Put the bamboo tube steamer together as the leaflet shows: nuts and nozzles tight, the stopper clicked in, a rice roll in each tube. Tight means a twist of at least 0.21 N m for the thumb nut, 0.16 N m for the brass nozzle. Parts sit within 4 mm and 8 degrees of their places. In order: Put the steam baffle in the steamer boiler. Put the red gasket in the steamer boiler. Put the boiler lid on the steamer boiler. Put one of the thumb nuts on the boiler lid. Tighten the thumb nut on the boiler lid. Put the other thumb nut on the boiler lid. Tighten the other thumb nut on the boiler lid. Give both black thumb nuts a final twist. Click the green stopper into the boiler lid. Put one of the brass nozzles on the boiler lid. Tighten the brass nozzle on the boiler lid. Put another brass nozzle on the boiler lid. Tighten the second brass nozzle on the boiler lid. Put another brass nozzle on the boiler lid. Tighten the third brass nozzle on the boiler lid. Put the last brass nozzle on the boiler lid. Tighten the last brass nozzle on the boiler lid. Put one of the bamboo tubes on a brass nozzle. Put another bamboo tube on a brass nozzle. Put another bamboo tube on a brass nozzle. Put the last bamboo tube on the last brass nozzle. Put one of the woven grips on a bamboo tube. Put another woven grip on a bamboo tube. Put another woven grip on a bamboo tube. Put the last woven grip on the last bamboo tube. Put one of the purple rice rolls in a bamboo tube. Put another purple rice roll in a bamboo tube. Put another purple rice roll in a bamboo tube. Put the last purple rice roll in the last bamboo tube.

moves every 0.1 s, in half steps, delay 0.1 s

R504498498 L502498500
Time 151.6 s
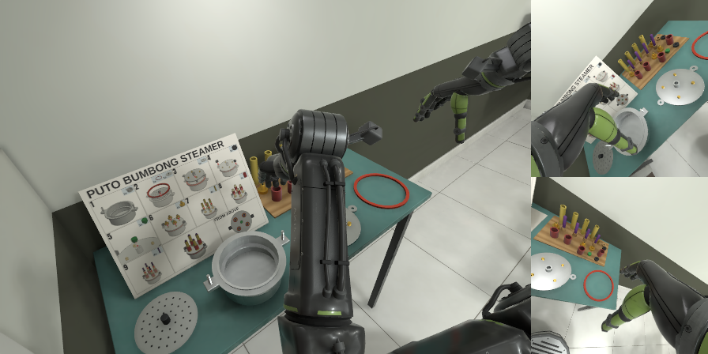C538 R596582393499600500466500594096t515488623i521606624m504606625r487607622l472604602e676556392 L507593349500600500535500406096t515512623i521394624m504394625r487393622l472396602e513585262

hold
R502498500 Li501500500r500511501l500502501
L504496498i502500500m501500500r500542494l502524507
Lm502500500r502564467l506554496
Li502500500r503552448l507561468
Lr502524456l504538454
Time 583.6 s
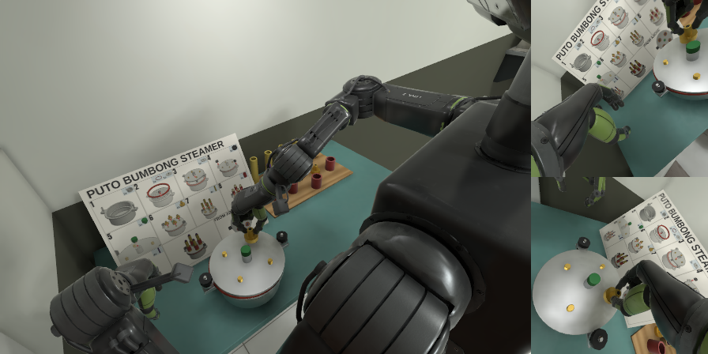C538 R483631361499600499401500511004t516534623i516561624m507545563r490543556l478541551e558570417 L438626315500600500536500407041t515481624i523425625m506425625r490460566l478461560e484633266

R502502502
R502498500
hold
R504498502t500510497i501490497
hold
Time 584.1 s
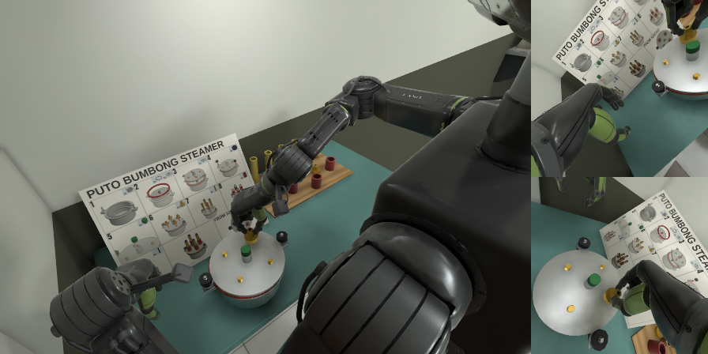C538 R482631361499600499401499511004t516533624i516561625m507545562r490543556l478541551e558571416 L438626315500600500536500407041t515481624i523425625m506425625r490460566l478461560e484633266

hold
hold
hold
R504498500
R506496502
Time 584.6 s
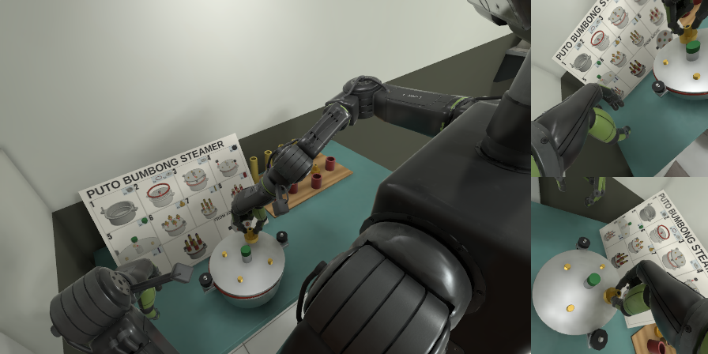C538 R483631361499600499401499511004t515534624i516561625m507545562r490543556l478541551e558571417 L438626315500600500536500407041t515481624i523425625m506425625r490460566l478461560e484633266

R506496502
R506496502
R506496500
hold
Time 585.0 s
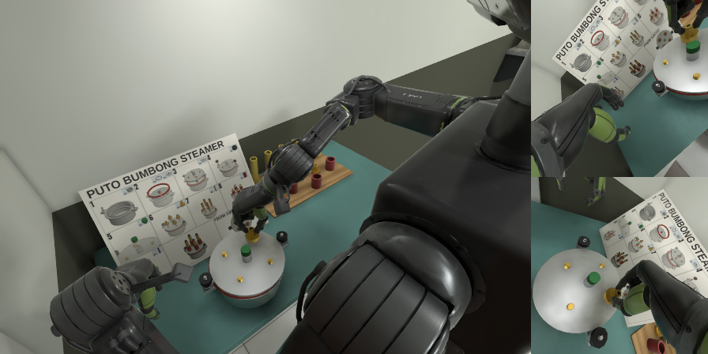C538 R483631362499600499401500511004t515534624i516561625m507545562r490543556l478541551e558570417 L438626315500600500536500407041t515481624i523425625m506425625r490460566l478461560e484633266

hold
hold
R502498500
R502500500
R502502500
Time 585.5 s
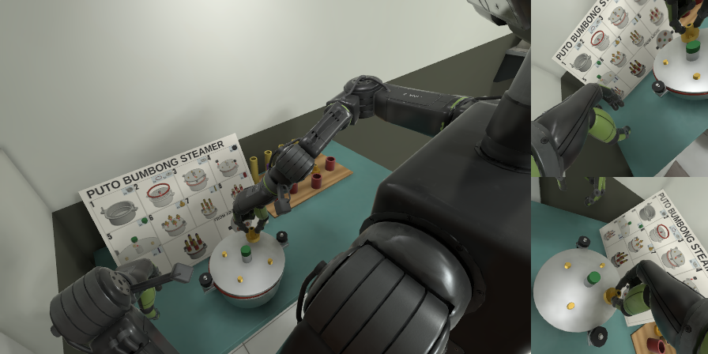C538 R483631362499600499401499511004t515534624i516561625m507545562r490543556l478541551e558570417 L438626315500600500536500407041t515481624i523425625m506425625r490460566l478461560e484633266

R502502500
hold
R502500498
R502502498
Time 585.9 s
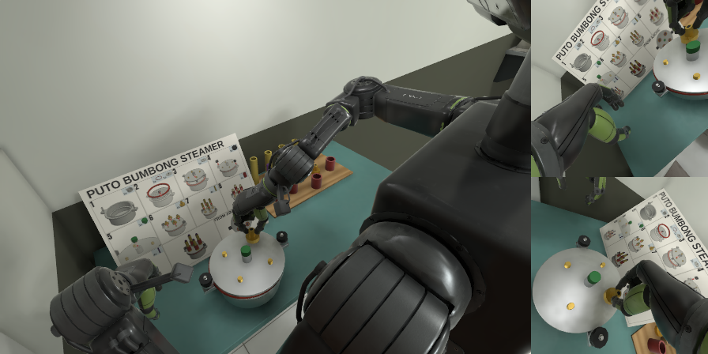C538 R483631362499600499401499511004t515534624i516561625m507545562r490543556l478541551e558571417 L438626315500600500536500407041t515481624i523425625m506425625r490460566l478461560e484633266

hold
R502500502
R502498500
hold
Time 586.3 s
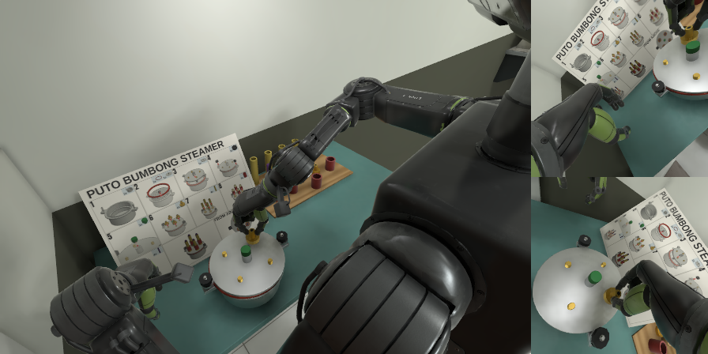C538 R483632362499600500401499511004t515533624i516560625m507545562r490543556l478541551e558572417 L438626315500600500536500407041t515481624i523425625m506425625r490460566l478461560e484633266

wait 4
R504496502t501509498i501492498
Rt501508498i501493498
R504498502t501507499i501494498
Rt501506498
R504498502i501495498m500500501r500500501
Rt501505499m500500502l500500501
Rm500500501
Rt500498500i500502500m500500501
Rt499495500i500505500m500500501r500499501l501499501
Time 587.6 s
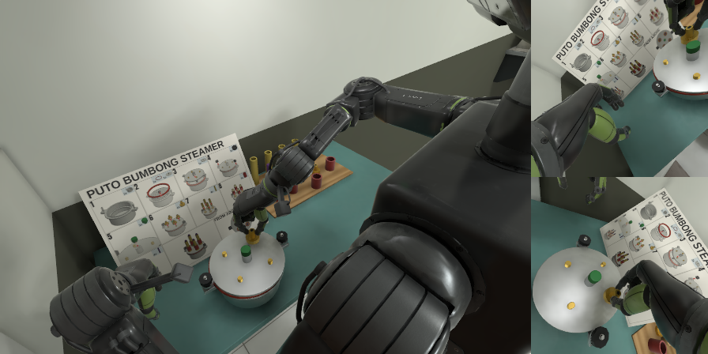C538 R483632362499600499401499511005t516533624i516561625m507544564r490543557l478541552e559572417 L438626315500600500536500407041t515481624i523425625m506425625r490460566l478461560e484633266

Rt496496500i503504500m500500502r500499502l501499502
Rt491499500i508501500m500500502
Rt488504500i511496500m500500502r500500502l500500502
Rt489506500i510494500m500500502
